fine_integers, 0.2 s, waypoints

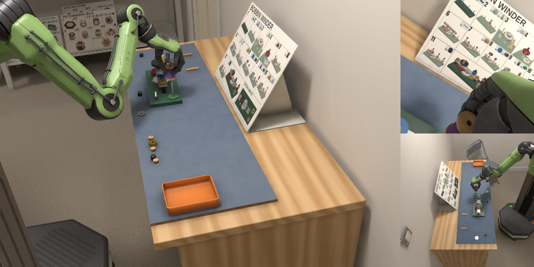R 487 -338 130, 0 0 -100, 66 -75 0, 17, tips 15 29 125, 24 61 126, 6 59 125, -10 43 56. Base. Camera -562 -1234 780, 66 50 -55, 57 -82 -6
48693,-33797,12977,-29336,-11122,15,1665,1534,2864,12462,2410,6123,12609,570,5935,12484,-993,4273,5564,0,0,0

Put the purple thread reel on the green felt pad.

48635,-33778,12336,-29342,-11179,-4,291,1765,4440,11982,2210,5064,12281,558,5532,12330,-990,4219,5578,1,0,4
